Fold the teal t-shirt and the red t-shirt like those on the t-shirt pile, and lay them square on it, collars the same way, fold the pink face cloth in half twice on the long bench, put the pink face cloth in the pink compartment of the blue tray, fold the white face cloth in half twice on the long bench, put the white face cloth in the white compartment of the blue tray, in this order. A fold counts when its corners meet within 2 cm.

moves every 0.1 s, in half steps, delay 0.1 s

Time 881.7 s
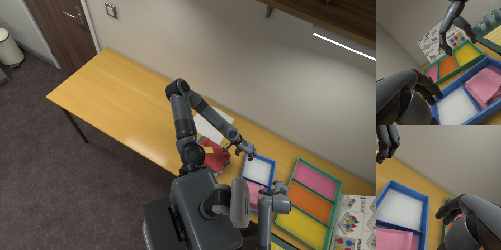C559 R644776313505600506566492575076t517500624i528593625m506593625r483593621e608767212 L611775361519598495407520531047t516485623i526421625m506422624r485421621e510686398

Le497506503
hold
R499500498
Rt500499500i500501500m500502500r500502500 Lt501499501i500501500r500501500e496508501
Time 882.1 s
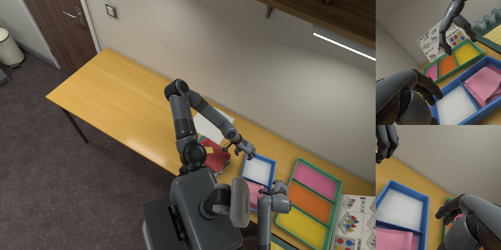C559 R643776314505600505566493575076t517500624i528593625m506593625r483593621e607767212 L611775362519598494407520531047t516485623i526421625m506422624r485421621e509687399

R501490491500504500500 L502498495501496502500t501497500i500502500
R502478482501512497500t500499500i500502500 L504498499501488504500t500499500i500501500
R502478482501512497500t500499500r500501500 L510494503501486502500t500497500i500502500m500501500r500501500e519480499
R501486485500508500500m500501500 L506498504t500500501i500501500e520472497
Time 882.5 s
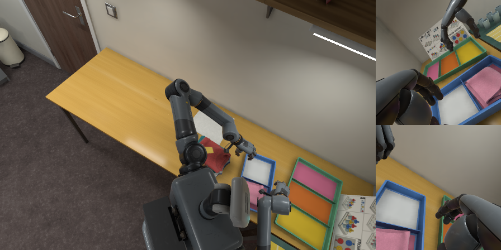C559 R644773311506600506569491572079t517499624i528594625m506594625r483594621e607767212 L612775362518598496405519527045t517483623i526422625m506422624r485422621e510687399

R499490492500506500500 L502496506498496501500e514474493
Lt500501500e507486495
hold
hold
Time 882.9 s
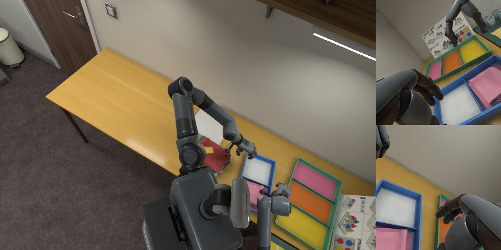C559 R644771310507600506572491569080t517498624i528595625m506595625r483595621e607767211 L612774362518598496405518524044t517483624i526423625m506423624r485422621e512682398

hold
hold
hold
B499500495
B498500485
